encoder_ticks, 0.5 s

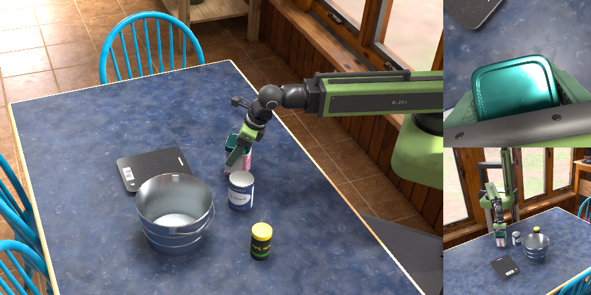R joints -29 13 -9 -69 -158, 613 276 836, 39 6 -92, 15 -99 0, 81. Torso joints 572. Camera 102 1611 2036, 30 -71 -64, -92 -40 3
1714,13,1950,1268,252,81,572

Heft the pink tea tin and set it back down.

1714,13,1950,1268,252,71,581
